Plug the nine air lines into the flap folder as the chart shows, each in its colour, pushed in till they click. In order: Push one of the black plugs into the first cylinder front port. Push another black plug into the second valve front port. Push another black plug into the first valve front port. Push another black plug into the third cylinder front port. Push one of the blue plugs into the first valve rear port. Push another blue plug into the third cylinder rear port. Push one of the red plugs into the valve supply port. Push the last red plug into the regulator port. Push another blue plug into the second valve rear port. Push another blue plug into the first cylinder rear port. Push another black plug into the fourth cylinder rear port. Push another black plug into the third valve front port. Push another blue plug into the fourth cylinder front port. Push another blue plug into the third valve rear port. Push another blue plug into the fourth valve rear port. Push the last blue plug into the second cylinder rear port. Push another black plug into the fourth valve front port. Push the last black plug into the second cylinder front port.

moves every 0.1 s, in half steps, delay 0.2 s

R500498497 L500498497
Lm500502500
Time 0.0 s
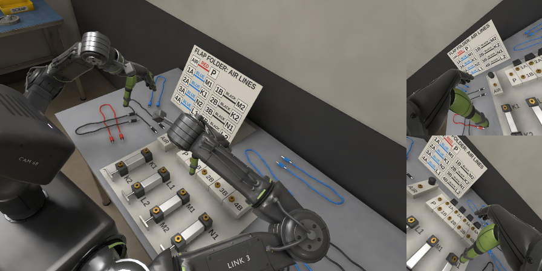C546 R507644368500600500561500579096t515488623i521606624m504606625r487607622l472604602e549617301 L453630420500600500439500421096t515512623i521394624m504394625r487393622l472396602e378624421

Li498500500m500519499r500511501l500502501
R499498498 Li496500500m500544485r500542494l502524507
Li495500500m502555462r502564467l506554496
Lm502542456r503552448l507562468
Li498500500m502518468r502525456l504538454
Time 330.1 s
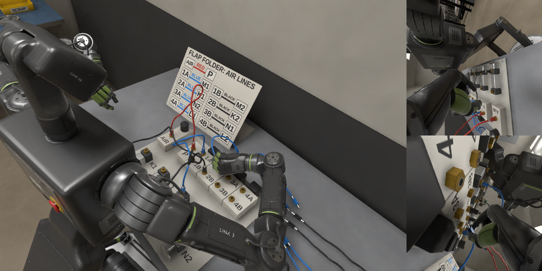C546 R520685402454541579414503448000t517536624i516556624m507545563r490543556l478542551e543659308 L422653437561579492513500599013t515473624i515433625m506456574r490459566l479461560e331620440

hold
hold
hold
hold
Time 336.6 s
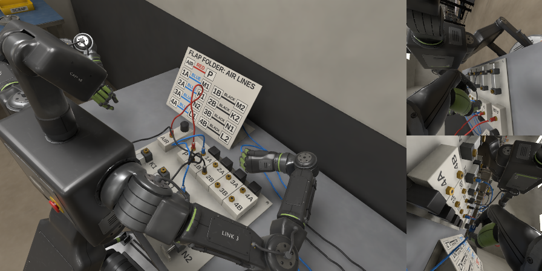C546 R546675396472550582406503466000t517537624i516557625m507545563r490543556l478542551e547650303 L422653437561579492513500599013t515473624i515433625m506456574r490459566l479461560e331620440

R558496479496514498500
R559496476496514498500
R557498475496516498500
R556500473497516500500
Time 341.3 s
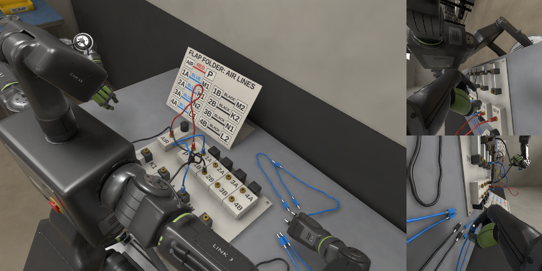C546 R582689340534572561413500549000t516536624i516556625m507545563r490543556l478542551e535615266 L422653436561579493513500599013t515473624i515433625m506456574r490459566l479461560e331620440

R431522506500494500500e482504479
R436524502498494501500t502512496e480508480
R450520503t501513495i502487494
R465524499t501512496i502488495e492514491
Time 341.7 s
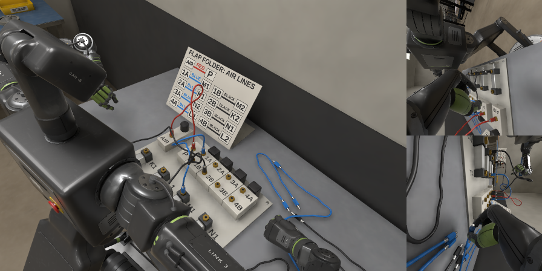C546 R566695341531572562411500545000t518536624i516556625m507545563r490543556l478542551e530615261 L422653436561579492513500599013t515473624i515433625m506456574r490459566l479461560e331619440

R479520500
R482522500t500511496
R484520500e503508500
R493516501
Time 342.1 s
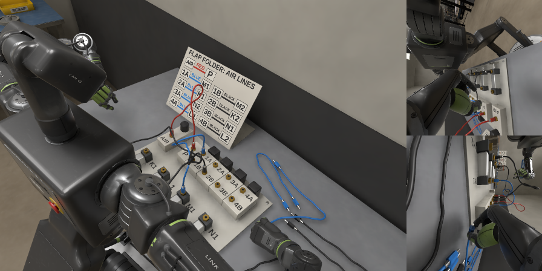C546 R558700341530572563410500543000t518536624i516556625m507545563r490543556l478542551e528617259 L422653436561579493513500599013t515473624i515433625m506456574r490459566l479461560e331620440

R500510503
R500506500
hold
hold
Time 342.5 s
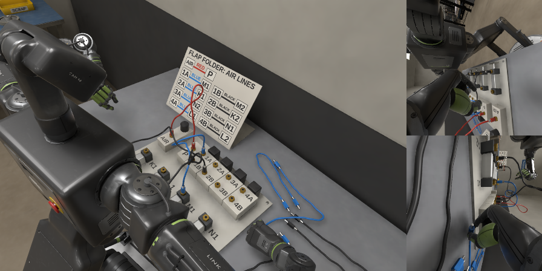C546 R556704341530572563410500543000t517536623i517556625m507545563r490543556l478542551e529619260 L422653436561579493513500599013t515473624i515433625m506456574r490459566l479461560e331620440

hold
hold
hold
R500498503
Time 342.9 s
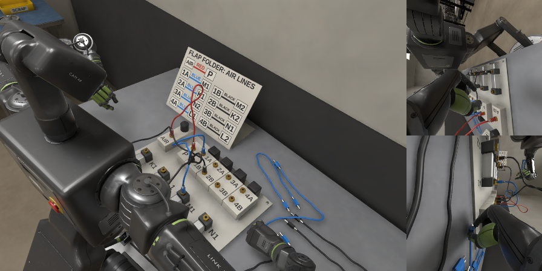C546 R556704341530572562410500543000t517536623i517556625m507545563r490543556l478542551e529618260 L422653436561579493513500599013t515473624i515433625m506456574r490459566l479461560e331620440

hold
R500500503
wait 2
R500498500
hold
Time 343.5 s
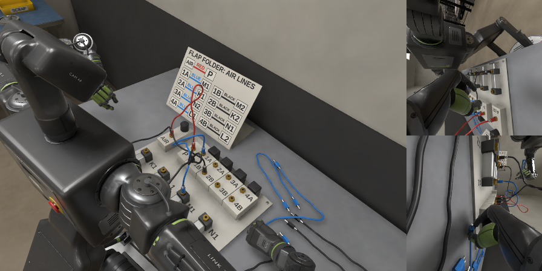C546 R556704341530572562410500543000t517536623i517556625m507545563r490543556l478542551e529619260 L422653436561579493513500599013t515473624i515433625m506456574r490459566l479461560e331620440

hold
R500498500
hold
hold
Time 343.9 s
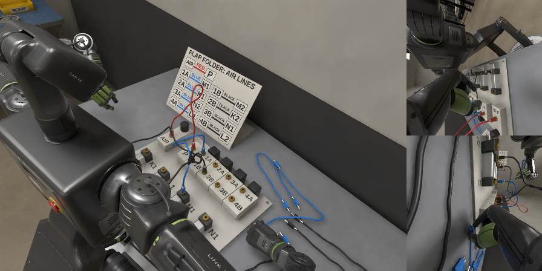C546 R556704341530572562410500543000t517536624i517556625m507545563r490543556l478542551e529619260 L422653436561579493513500599013t515473624i515433625m506456574r490459566l479461560e331620440

hold
hold
hold
hold
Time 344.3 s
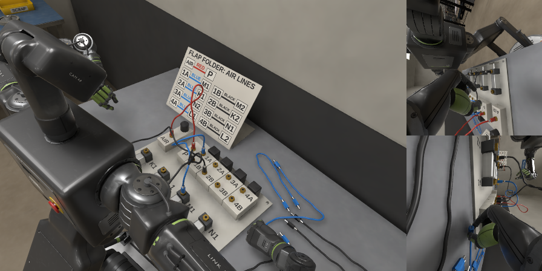C546 R556704341530572562410500543000t517536624i517556625m507545563r490543556l478542551e529619260 L422653436561579493513500599013t515473624i515433625m506456574r490459566l479461560e331620440

hold
hold
hold
hold
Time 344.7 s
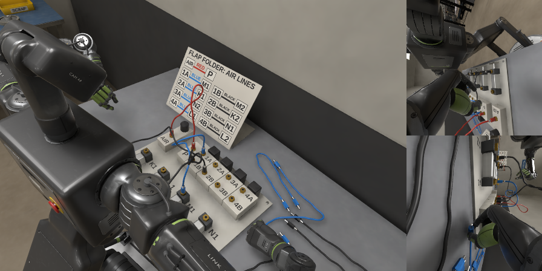C546 R556704341530572562410500543000t517536624i517556625m507545563r490543556l478542551e529619260 L422653436561579493513500599013t515473624i515433625m506456574r490459566l479461560e331620440

hold
hold
hold
hold
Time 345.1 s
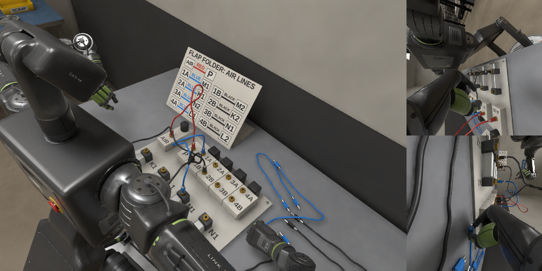C546 R556704341530572562410500543000t517536624i517556625m507545563r490543556l478542551e529619260 L422653436561579493513500599013t515473624i515433625m506456574r490459566l479461560e331620440

hold
R500500500t500509498i501491497e497508497 Le500498500
Rt500503499i500497499
Rt500499500i500501500
R498500501t500497500i500503500
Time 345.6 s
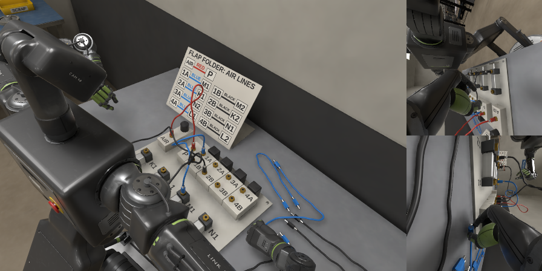C546 R556704341530572562410500543000t517536624i517556625m507545563r490543556l478542551e529619260 L422653436561579493513500599013t515473624i515433625m506456574r490459566l479461560e331619440

Rt500495500i500505500
Rt499491500i499510500m500498503r500498504l501498503
Rm500497505r500499503l501497504
Rt498495500m499499508r500498507l500498504
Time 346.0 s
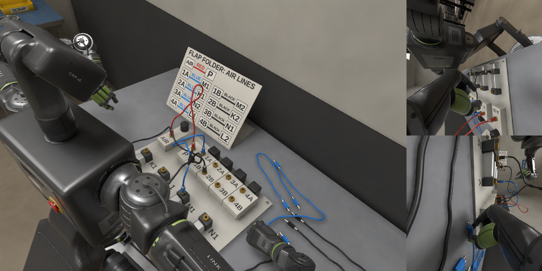C546 R556705341530572562410500543005t517533624i516560625m507545563r490543556l478542551e529620260 L422653436561579493513500599013t515473624i515433625m506456574r490459566l479461560e331619440

Rm499501507r500500504l501498503
Rm500500503r500500504l501498503
Rm500500502r500500502l501499503
R500496500m500500502r500500502
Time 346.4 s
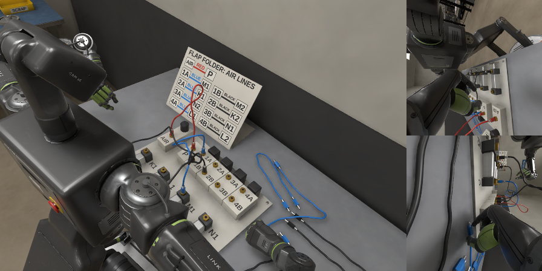C546 R556705341530572562410500543016t515525624i515568625m506543571r490541562l479539556e529620260 L422653436561579493513500599013t515473624i515433625m506456574r490459566l479461560e331619440

R498484501491502505500r500500502
R500474503481504511500m500501502l500501501e495498494
R501472504475506514500r500499501
R502476506472508513500t500499500i500501500r500499501l500501501
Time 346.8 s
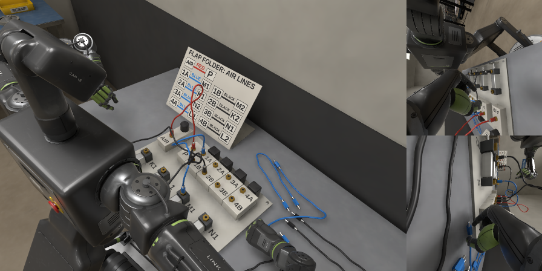C546 R556703341529574560410500544016t515525624i515569625m506543573r490541565l479538558e529619259 L422653436561579493513500599013t515473624i515433625m506456574r490459566l479461560e331619440

R502484506471508515500t500504499i500496499r500499500
R501486507472506516500t500501500i500499500
R501488507472506516500t500505499i500495499
R502488506472506516500t500499501i500501501
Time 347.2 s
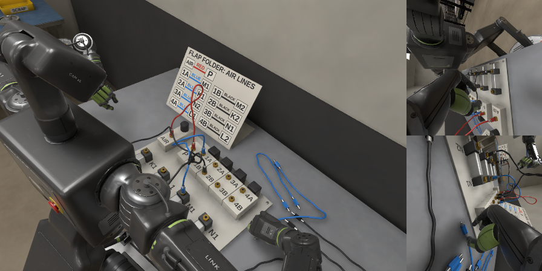C546 R556699341523587543412500548016t515525624i515568625m506544574r490540566l479539559e530618261 L422653436561579493513500599013t515473624i515433625m506456574r490459566l479461560e331620440

R502488506472506516500t500503500i500496500
R501488504473506515500t500497501i500502501r500500501
R500492503482504510500t500499500
hold
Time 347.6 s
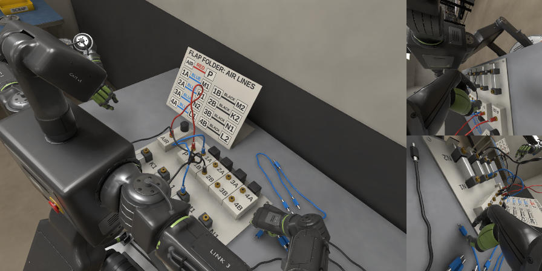C546 R557697342513597522415500552013t515528624i515566625m506544574r490540566l479539559e535619266 L422653437561579493513500599013t515473624i515433625m506456574r490459566l479461560e331620440

R500498500t500499500
hold
R500498500498502501500
R500500503489504509500
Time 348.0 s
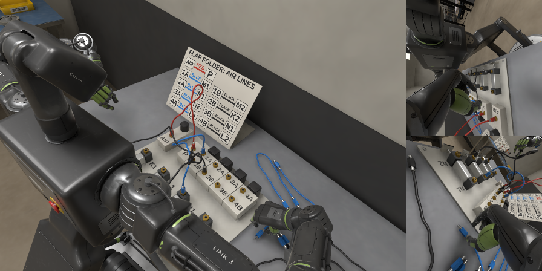C546 R557696342509599514416500554014t515526624i516567626m506544574r490540566l479539559e537620268 L422653437561579493513500599013t515473624i515433625m506456574r490459566l479461560e331620440

R501504504480508517500
R502506506476510521500
R504506505474510522500
R504504505473510521500
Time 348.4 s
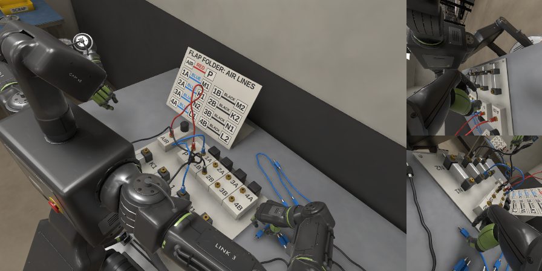C546 R557697342501600504418498557015t515526624i516567626m506544574r490540566l479539559e539621271 L422653437561579493513500599013t515473624i515433625m506456574r490459566l479461560e331620440

R503504503473510521500
R503506503473510521500e523508546
R503506503474510522500
R504504505476510521500
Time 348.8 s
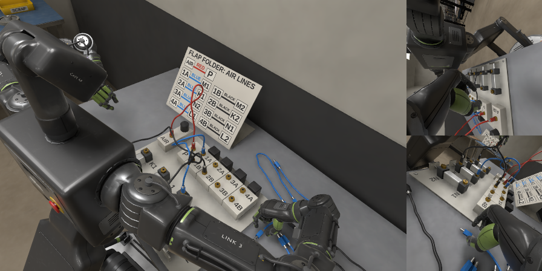C546 R557698342484598485423497564015t515526624i516567626m506544574r490540566l479539559e545625280 L422653437561579493513500599013t515473624i515433625m506456574r490459566l479461560e331620440

R501508502473510521500
R501508502473510521500
R501506502476510518500
R500502503486506512500
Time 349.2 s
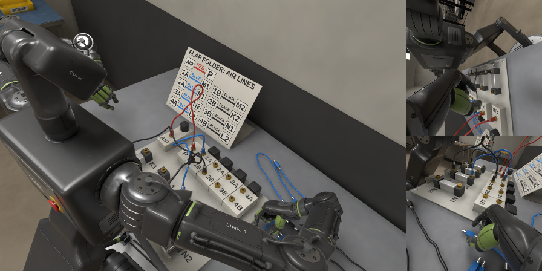C546 R557700342467589468429499570015t515526624i516567626m506544574r490540566l479539559e549627291 L422653437561579492513500599013t515473624i515433625m506456574r490459566l479461560e331619440

hold
hold
hold
R499498498
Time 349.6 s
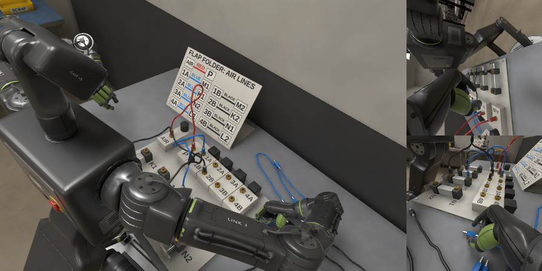C546 R557701343459583462431500573015t515526624i516567626m506544574r490540566l479539559e551630297 L422653437561579492513500599013t515473624i515433625m506456574r490459566l479461560e331619440

hold
R499498496
hold
hold
hold
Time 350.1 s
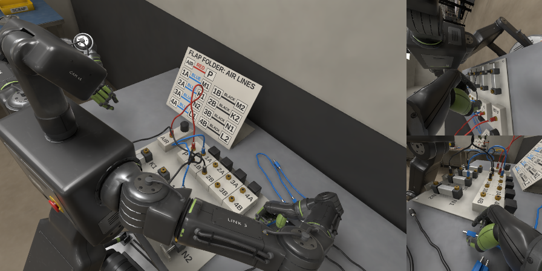C546 R557701342459583462431500573015t515526624i516567626m506544574r490540566l479539559e550630297 L422653437561579492513500599013t515473624i515433625m506456574r490459566l479461560e331619440

R500508500
R502518499
R500518500
R498510501
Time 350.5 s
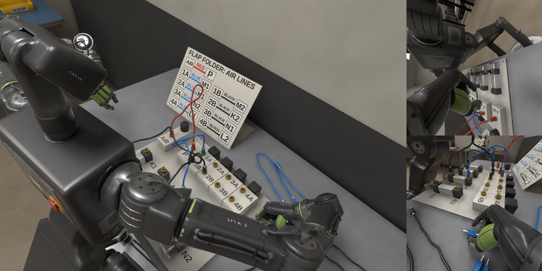C546 R557702342459583462431500573015t515526624i516567626m506544574r490540566l479539559e551630297 L422653437561579492513500599013t515473624i515433625m506456574r490459566l479461560e331619440

R499506498
R499506498
hold
hold
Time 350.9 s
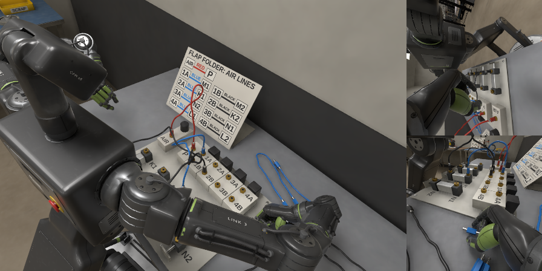C546 R557705342459583462431500573015t515526624i516567626m506544574r490540566l479539559e551632298 L422653437561579492513500599013t515473624i515433625m506456574r490459566l479461560e331619440

Rt500504500i500495500
hold
Ri500494500
Rt499504500i500494500
Ri500494500
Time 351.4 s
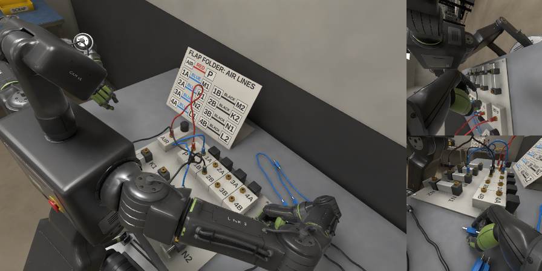C546 R557705342459583462431500573011t516528624i516564626m506544574r490540566l479539559e551632299 L422653437561579492513500599013t515473624i515433625m506456574r490459566l479461560e331619440

Rt499503500i500494499
Rt500504500i501493500
Rt500505499i501493498r500500499
Rt501517494i503482492m500500498r500500497l500500498
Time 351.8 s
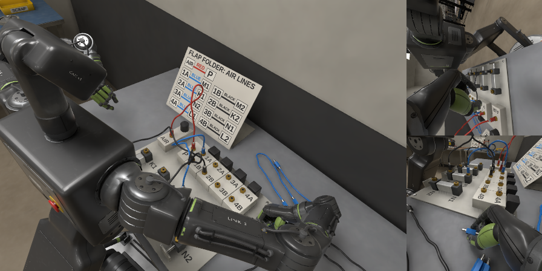C546 R557705342459583462431500573005t516531624i516558626m506544574r490540566l479539559e551632299 L422653437561579492513500599013t515473624i515433625m506456574r490459566l479461560e331619440

Rt503528488i506472485m500500497
Rt503528488m500500497r500500497l501500497
R499498498t502524490i504478489m500500497r500500497
R499488498t502526489i505475487m500500497l501501498
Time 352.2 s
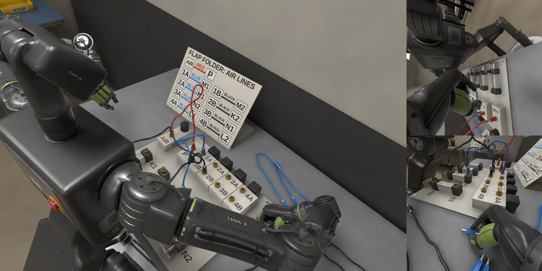C546 R557705342459583462431500573002t516533624i516555625m506544572r490540564l479539558e551632299 L422653437561579492513500599013t515473624i515433625m506456574r490459566l479461560e331619440

R500476500t502525490i504476488m500500497r500500497l500500498
R503460503t501516494i502484493m500500497l500500498
R505444509500498500500t501511496i502488495m500500497r500501497l500500498
R503442516510490499500t501512496i501486494m500500497r500501497l500501498e504478502
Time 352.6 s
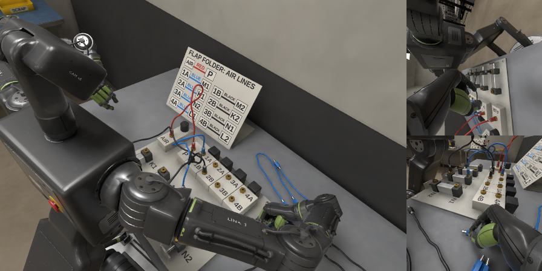C546 R557702342459583462431500573000t516540622i518549623m506544569r490540561l479540555e551631298 L422653437561579492513500599013t515473624i515433625m506456574r490459566l479461560e331619440

R500450521520482499500t499499503i497502502m500499508r500500507l500499506
R497454524523478499500i495502502
R495458525523476499500t499502501m500500507
R495458528526476499500i499497499r500500502
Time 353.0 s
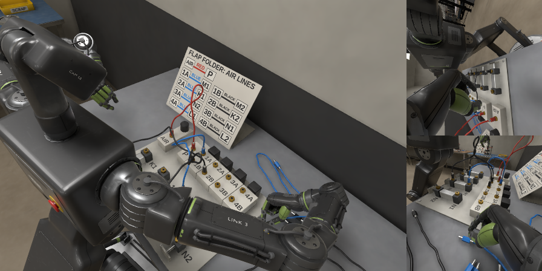C546 R558691346463586466426495567000t516539623i521549624m506544567r490540559l479540554e551627297 L422653437561579492513500599013t515473624i515433625m506456574r490459566l479461560e331619440

R495458528526476499500t502516494i503484494m500500498r500500498l500501498
R493458529526478499500t503527488i505473487m500500497r500500497l501500497
R489460530527478501500t502522492i502482492m500500497r500500497l501500497
R486464530527478501500t502514496i499490496m500500497r500500497l500500497
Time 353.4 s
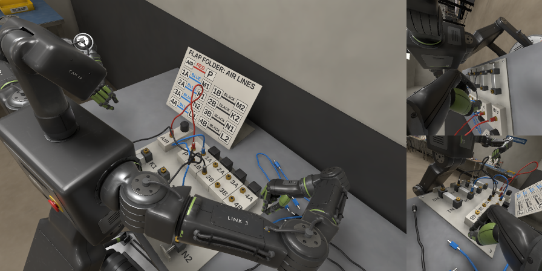C546 R558683352469592476415485551000t515539625i518550625m506543574r490540566l479539559e551625299 L422653437561579492513500599013t515473624i515433625m506456574r490459566l479461560e331619440

R488464532526478499500t504511497i500494497m500500497
R486466533526478499500t503502500i499502501m500500499r500501499l500501500
R482468534527478501500m500500502r500501502l500500502
R482472534527478501500m500500504r500500503l500500503
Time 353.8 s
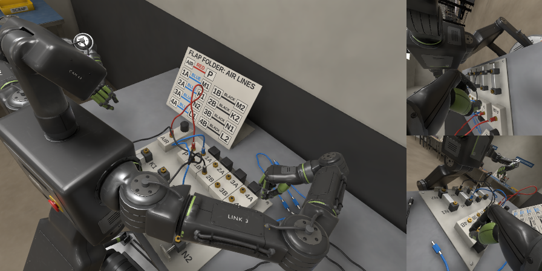C546 R556675360472595490408477532000t513540625i517549625m506543570r490540562l479539556e552624301 L422653437561579492513500599013t515473624i515433625m506456574r490459566l479461560e331619440

R480476535528480499500t502510497i500494498
R476480536528480499500t504521493i503483493m500501500r500500499l501500500e503494513
R476482536527480501500t503520493m500500497r500500497l500500498
R476486536527480501500t503517494i502486494
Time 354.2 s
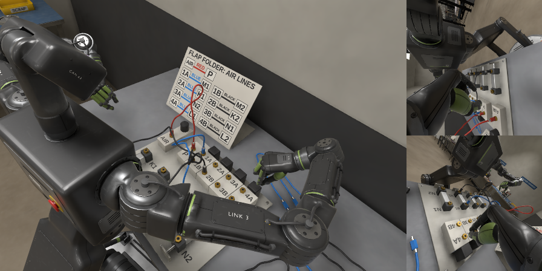C546 R552669370473596507404472508000t513540625i517550625m506543573r490540564l479539558e553624305 L422653437561579492513500599013t515473624i515433625m506456574r490459566l479461560e331619440

R472490538528480499500t503505498i501497499m500500498r500501499
R469496537528482499500t504511497i502491497m500500501
R470500536530482501500t506528487i505474487m500500499r500501499l501501499
R469506534530482501500t506531485i506471484m500500497r500500497l501501498
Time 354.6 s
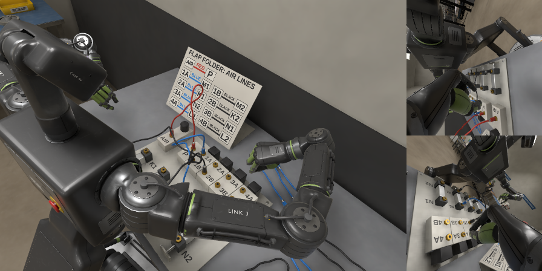C546 R547666378471593521404472490000t512542625i517551625m507543570r490540562l478539556e553624308 L422653437561579493513500599013t515473624i515433625m506456574r490459566l479461560e331619440

R469510535530482498500t504516494i502485494m500500497r500500497
R468514533530482498500t506511496i502489496r500500499l500500499e500508513
R465516533530482501500t507511496i502490496m500500499r500501499l500500499
R464518528530484501500t505500500i499501500m500500501r500500501l500500501
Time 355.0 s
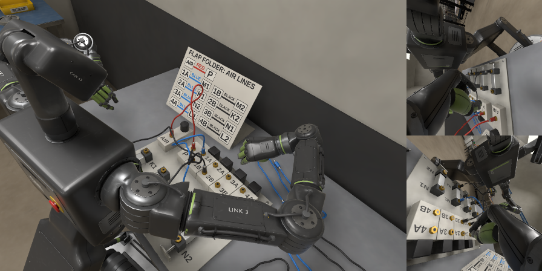C546 R540668386467587537407477471000t509544624i517548625m507544567r490541560l479540554e553627311 L422653437561579492513500599013t515473624i515433625m506456574r490459566l479461560e331619440

R464522526531484500500t504501500m500500504r500499503l500499503
R464524523531484500500m500500505r500499505l500499504
R463526521531484500500m500500505r500499504l500499504
R464526520531486500500r500500503
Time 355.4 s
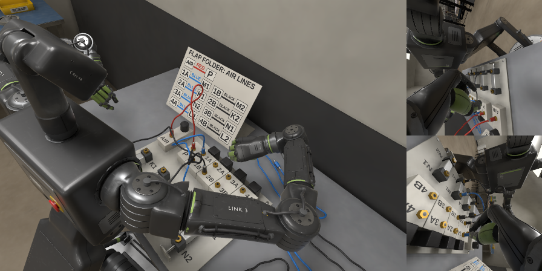C546 R531672395461576552413487453000t512540625i517549625m507543570r490541561l479540556e553631313 L422653437561579492513500599013t515473624i515433625m506456574r490459566l479461560e331619440

R465528517528486499500
R474524512520492499500m500500501r500500501
R482518507510496499500r500500501
R487516503
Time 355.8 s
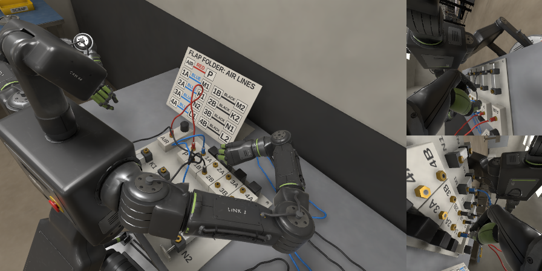C546 R524677399455564562418497443000t512539625i517549625m507543573r490540565l479539559e552635314 L422653437561579492513500599013t515473624i515433625m506456574r490459566l479461560e331619440

R490514501
R494508500
hold
hold
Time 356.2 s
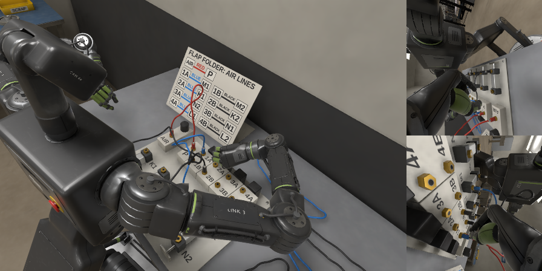C546 R521681401454562564419500442000t512540625i517549625m506543574r490540566l479539559e552638315 L422653437561579492513500599013t515473624i515433625m506456574r490459566l479461560e331619440

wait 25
Rt503504499i500499500
Rt503505499
Rt504514496i502490496m500500499r500500499
Rt507532485i506471484m500500497r500500497l501500497
